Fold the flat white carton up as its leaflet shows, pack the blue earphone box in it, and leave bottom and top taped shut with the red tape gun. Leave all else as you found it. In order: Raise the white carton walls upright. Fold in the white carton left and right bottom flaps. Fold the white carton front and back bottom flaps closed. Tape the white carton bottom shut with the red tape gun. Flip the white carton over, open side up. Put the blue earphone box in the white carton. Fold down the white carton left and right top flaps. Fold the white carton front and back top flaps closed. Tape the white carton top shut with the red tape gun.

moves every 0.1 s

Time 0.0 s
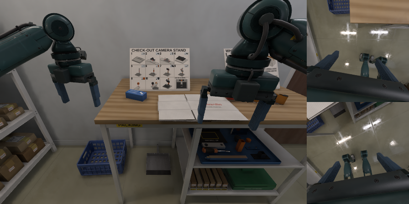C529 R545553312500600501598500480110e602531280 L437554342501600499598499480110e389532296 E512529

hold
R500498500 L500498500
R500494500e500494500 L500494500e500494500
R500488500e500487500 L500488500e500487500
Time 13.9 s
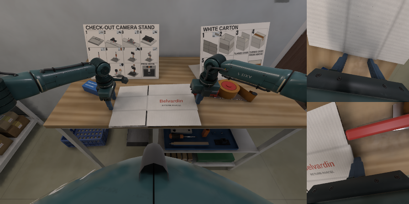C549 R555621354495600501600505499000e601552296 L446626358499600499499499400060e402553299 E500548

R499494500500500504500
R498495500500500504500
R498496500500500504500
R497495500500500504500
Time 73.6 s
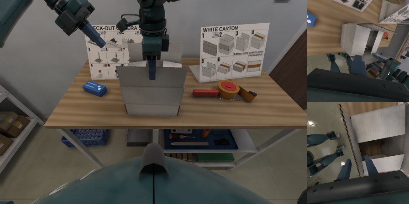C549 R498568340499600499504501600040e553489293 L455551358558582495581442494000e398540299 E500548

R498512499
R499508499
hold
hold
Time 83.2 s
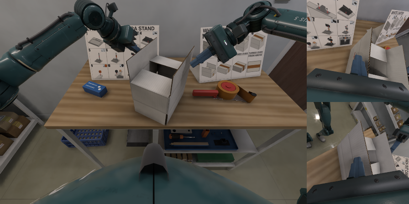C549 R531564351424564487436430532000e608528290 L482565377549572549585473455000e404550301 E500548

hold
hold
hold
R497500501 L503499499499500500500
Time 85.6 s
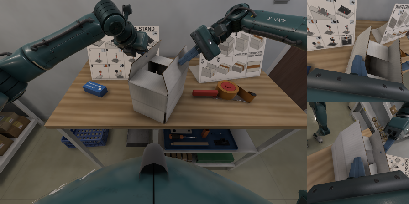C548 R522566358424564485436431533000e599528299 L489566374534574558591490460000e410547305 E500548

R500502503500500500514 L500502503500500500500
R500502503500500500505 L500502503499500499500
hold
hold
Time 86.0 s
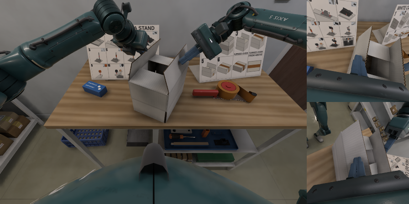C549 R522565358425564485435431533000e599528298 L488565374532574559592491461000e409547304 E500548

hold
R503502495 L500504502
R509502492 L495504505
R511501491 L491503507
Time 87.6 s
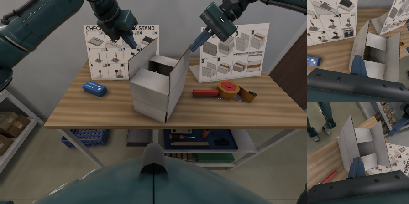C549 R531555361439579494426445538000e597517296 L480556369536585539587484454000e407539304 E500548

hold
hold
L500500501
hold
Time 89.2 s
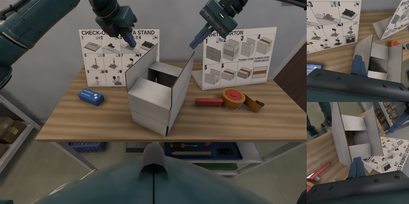C549 R531553363441581495424447539000e596516296 L479554367536586536587483453000e408539304 E500548

hold
R500500500501499500540 L500500497499499500540
R497500502503494497540 L502499488496494500540
R494499504506490494540 L505498477493488501540
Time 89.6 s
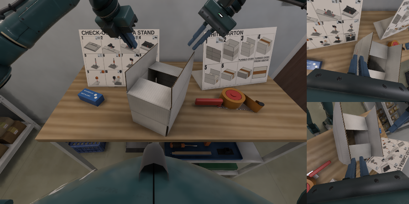C549 R530553363444582494421448532016e595515297 L480554363533588535590482460011e407538304 E500548

R493499505507487493540 L506499472491486501540
R494500505507487494536 L505499472490486501540
R494500506507487494500 L505499474490486501500
R495500505507487493500 L505499476490486501500
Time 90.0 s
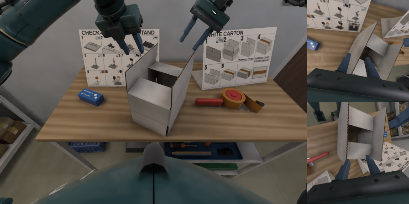C549 R527553365454588493412454510052e587514300 L482553351525593528596479484047e409536304 E500548

R495500505508487493500 L505499476490486501500
R496500505508487494500 L505499477490486501500e506492502
R496500505507487494500 L505499479490486501500e505487501
R496500505507488493500 L506500479490486501500e504484500
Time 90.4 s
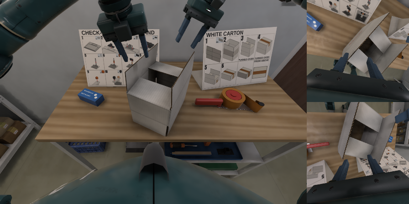C549 R526553367462593495408462489057e581512303 L484553342519596520598480505056e412532305 E500548

R495500504508487493500 L507500480490486501500e505483500
R496499504508487493500 L506500481490486501500e505485500
R496499504507487493500 L506500482490486501500
R496501503507487494500 L506501484490486501500e506489500
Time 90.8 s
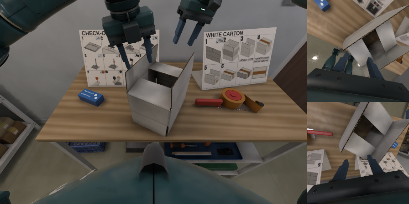C549 R524554369474597500410476464057e576511304 L487554332514599507593485532056e415527306 E500548

R496501503507487494500 L505500486490486501500e505485498
R497500503507488493500 L505500488490486501500
R496499503508488493500 L505500490491486501500
R496500503508487494500 L504501492491486501500
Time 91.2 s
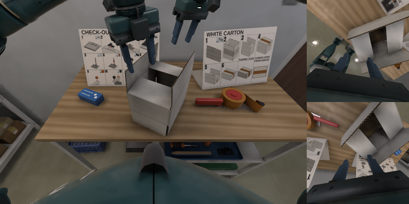C549 R522553370484598507417490445057e573509303 L490553327512599496584492553056e417522306 E500548

R496500502507487494500 L505500494490486501500
R496500502506487494500 L506500496491486501500
R496501501504487496500 L505501498495487500500
R495503500502488499500 L505502500498487500500
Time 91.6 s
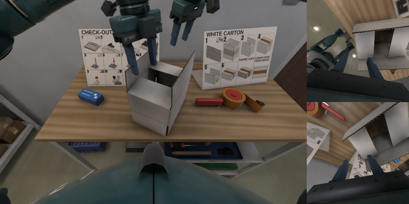C549 R521553370489599512429501429057e572507303 L492553325513598488571499570056e420522306 E500548

R494504499500488500500 L505503501500487500500
R494505499500488500500 L505505501500488499500
R495507500500488500500 L504507500500488499500
R496508500500488500500 L504508501500488500500
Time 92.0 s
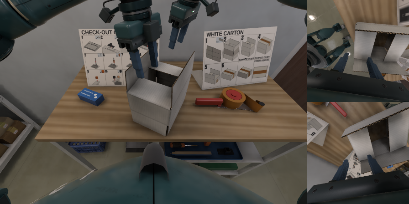C549 R518556369487599510444501417057e571510304 L494555325516598490556499583056e420523307 E500548

R497508500500488501500 L503508501500488500500e498498499
R498508500500488501500 L503508500500489500500
R499509500500493500500 L501509499500493500500
R500511500e501501501 L500512499
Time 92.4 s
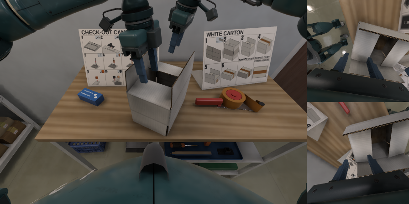C549 R518560369485599508455500410057e571512305 L495560325517598492544500590056e419523306 E500548

R500513500 L500513500
R500514500 L500515500
R501517500 L500517500
R501519500 L500518500
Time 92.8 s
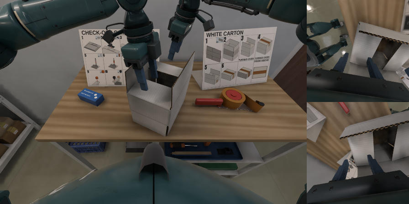C549 R518566369485599508455500411057e572514306 L495566325517598492545499590056e418526307 E500548

R500520500 L500520500
R500519500 L500519501
R500512500 L501512500
hold
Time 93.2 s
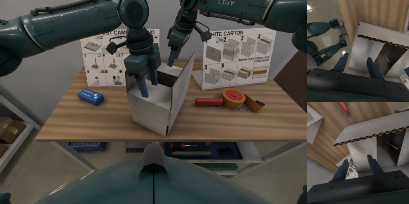C549 R518574369485599508455500411057e573518307 L496573325517598492545500589056e417530307 E500548

R500500500 L500500500
hold
L500501500
R500505500 L499505500
R500509500 L499509500
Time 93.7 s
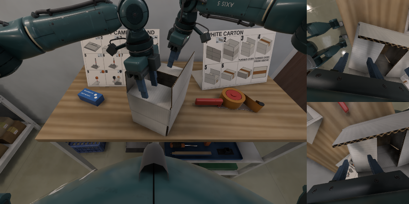C549 R518575369485599508455500411057e573518307 L495575325517598492545499589056e417531307 E500548

R500511501 L499511500
R500512501 L499511500
R500512500 L500511500
R501511500 L500511500
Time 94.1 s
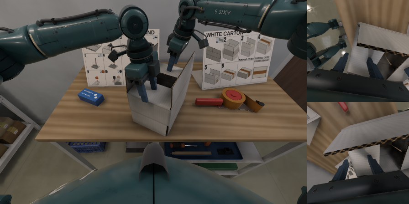C549 R518580369485599508455500411057e574520307 L495579325517598492545499590056e416533307 E500548

R501511501 L500512499
R501512501 L500512500
R500513501 L501512500
R500512500 L501512500
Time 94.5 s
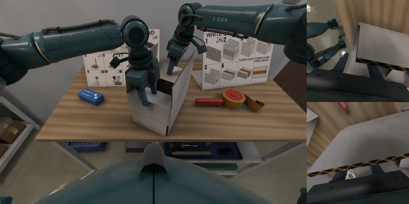C549 R518585370485599508455500411056e574523308 L495585325517598492545499589056e416536307 E500548

R499512500 L501512500
R500512500 L500512500
R500512500 L499512500
R500512500 L499512500
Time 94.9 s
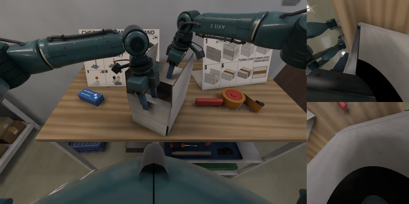C549 R518590370485599508455500411057e574525308 L495589325517598492545499589056e416539307 E500548

R500512500 L500512500
R500511500 L501510501
L501506501
R500502501
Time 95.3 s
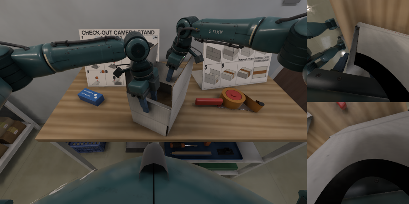C549 R518594369485599507455500411057e574527309 L496593325517598492545499589056e416541307 E500548

hold
hold
R501500503500500500495 L498501497500500500495
R502500505 L497501495
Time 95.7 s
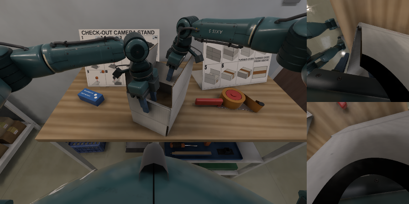C549 R518594370485599507455500411053e573527309 L495593325517598493545499589052e415541307 E500548

R503501505500500500495 L497500495500500500495
R503501505 L497500495
R503500505501500500495 L498500495500500501495e497496499
R502499505 L498500495
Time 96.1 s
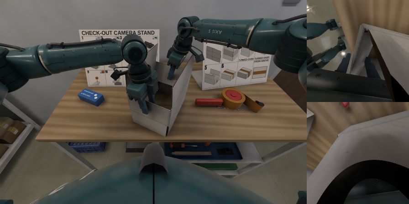C549 R519594372485599507455500411044e573528309 L494593323517598493545499589043e414541306 E500548

R503500506500500499495 L498500495499500500495
R503501506 L498501495
R502500504501500500495 L498501496500500500495
L499500498
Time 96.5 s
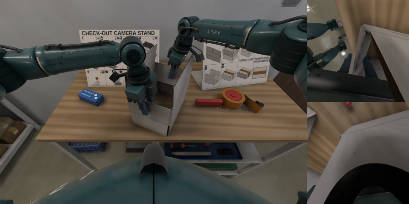C549 R520595374485599508455500411035e571529309 L493594321517598493545499589035e413541306 E500548

R501499501500500500495 L500500499500500500495
R501499501500500500500
R501499501501500500495 L500500500499500500495
hold
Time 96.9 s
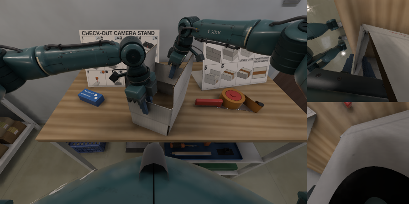C549 R520595374485599508456500410027e572529309 L493594321517598493544499590027e413541306 E500548

R501499501500500500495 L500500499500500500495
hold
R500499501501500500495 L500500499499500500495
hold
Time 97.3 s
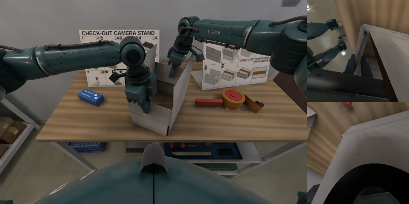C549 R520595374485599507456500410019e572529309 L493594321517598493544499590018e413541306 E500548

R501499501500501500495 L500499499500500500495
hold
R501499501501500499495 L500499500500500501495
hold
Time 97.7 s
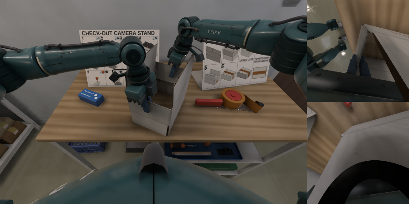C549 R520595374485599507456500410011e572529309 L493594321517598493544499590010e413541306 E500548

R501499501500500500497 L500500499500500500497
L500500499
R500499501501500500497
hold
hold
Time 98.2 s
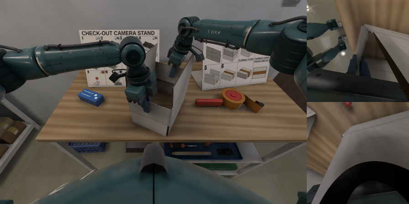C549 R520595373485599507456499410010e571529309 L493594321517598493544498590010e413541306 E500548

R500499499501500500540 L501500502499501500540
R498499496501500500540 L502499505499501500540
R497499494501500500540 L503499506499500500540
R498500495500501499534 L503499505500500500536
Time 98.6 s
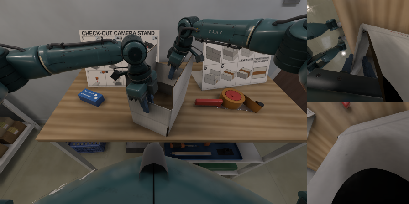C549 R519594372485599508455500410035e573529309 L494594323517598493545499589033e414541307 E500548

R497501495 L502500505
R497500496 L502501505
R498500497 L502501504
R499500498 L502500502
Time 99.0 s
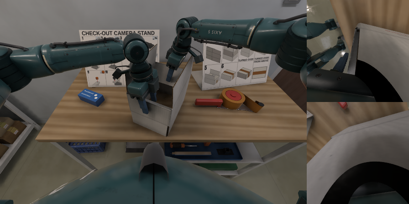C549 R518594370485599507455500411056e573528309 L495594325517598493545499589056e415541307 E500548

R499499498 L501499501
L500498501
R499496499 L500495501
R500491500 L500492501
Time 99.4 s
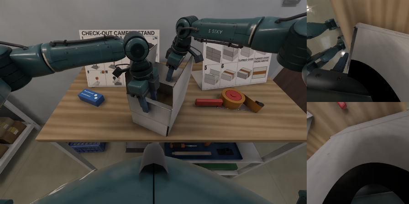C549 R518593369485599507455500411056e574527309 L495592325517598493545499589056e416540307 E500548

R500486501 L500487501
R500483500 L500483501
R500481500 L500481500
R501481500 L500482499
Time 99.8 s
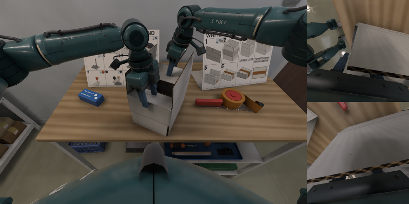C549 R518585370485599508455500411056e574524308 L495585325517598493545499589056e416537307 E500548

R500482500 L500482499
R500484499 L500483500
R500484499 L500484500
R500484499 L500483500e501488499
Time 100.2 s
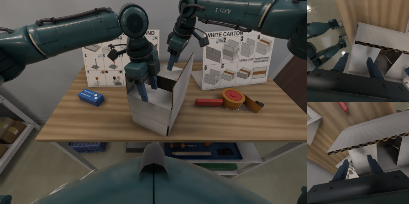C549 R518577369485599508455500411056e574520307 L495577325517598493545499589056e416534307 E500548

R500483500e498490497 L500483500
R500484500 L500485501
R500490500 L500491501
hold
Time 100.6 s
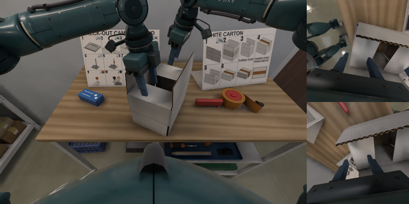C549 R518572369485599508455500411056e573517307 L495572325517598493545499589056e417529307 E500548

L500500500
hold
R499498500500500500460 L500497500500500500460
R498485500500499500460 L500484500500500500460
R498472500500499500460 L500471500499500500460
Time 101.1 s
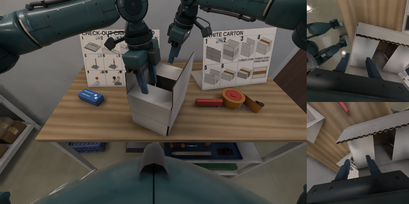C549 R517569369485599507456500410044e572516306 L495569325517598493545499589044e417528307 E500548

R499467500500500500460 L501467499499500500460
R500469501500500500466 L501469500500500501465
R500477501 L500476501
R499485499500501500500 L499484500
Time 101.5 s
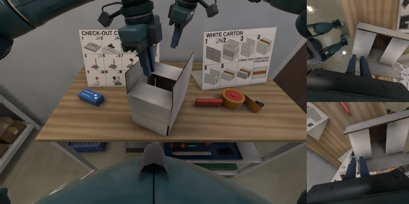C549 R517557370485599508456500410012e569511305 L495556325516598492545500589013e420522306 E500548

R500492499496506501500 L498492502504505502500
R501496498492511501500 L498497505508511504500
R502499497491513501500 L497499509509513505500
R503499496491513501500 L495500512509513505500
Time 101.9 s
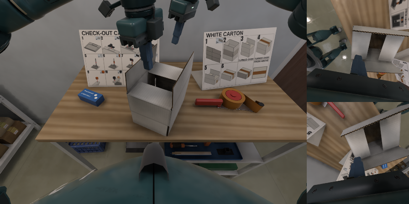C549 R517554369484599500444491418000e566511306 L494553328511599500556494582000e421519306 E500548

R504499495491513500500 L493500515510514505500
R505500495491513500500 L493500518510514505500
R506500494491513501500 L493499520510513505500
R506500493491513501500 L492499522510513505500
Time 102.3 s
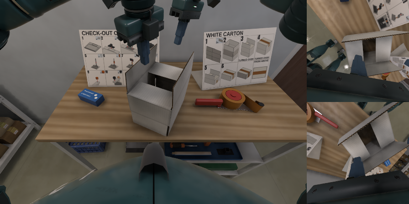C549 R519553366482598490429480433000e564513307 L491553336504599513573488567000e421518306 E500548

R508499493491513500500 L490499525510513505500
R508498493490512500500 L489499527509513505500
R509499492490513501500 L490499529509514504500
R509500491491513501500 L491500530510514504500e495498498
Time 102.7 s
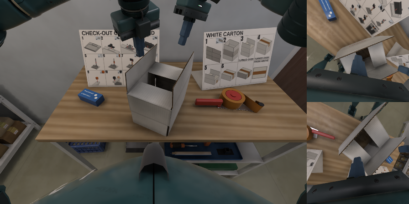C549 R523553363479595479417471452000e565514307 L486553348502596527586485549000e420518305 E500548

R511500490491513501500 L490500531510513505500
R511499490491512501500 L490498530509512505500
R507499495495507500500 L494499519506508503500
L498500507
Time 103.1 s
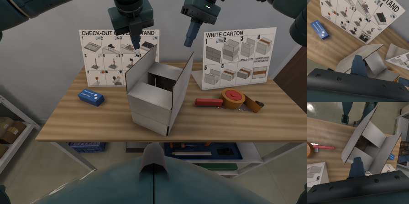C549 R527552360474593473411466470000e570515306 L483552359501592538594486531000e418518305 E500548

R500500499
R500500499500500500500
hold
hold
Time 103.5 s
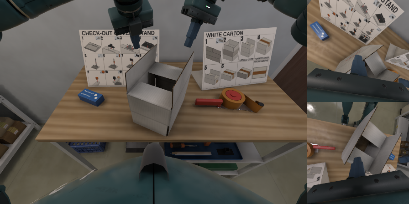C549 R527552360474593473411466470000e570514306 L483552360501592539594486531000e418518305 E500548

hold
B495500500
B483500500
R500499499 L500499498 B469500500
